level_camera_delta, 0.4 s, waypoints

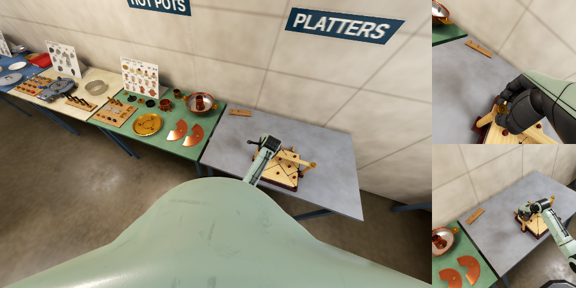R 287 794 475, 0 100 0, 42 0 91, 16, tips 20 38 148, 32 74 150, 7 73 149, -13 51 67. Base. Camera 1792, 0 84 54, 100 0 0

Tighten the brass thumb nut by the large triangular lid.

R499500501499536499485t507533487i496482493m500486493r500499501 B500500500
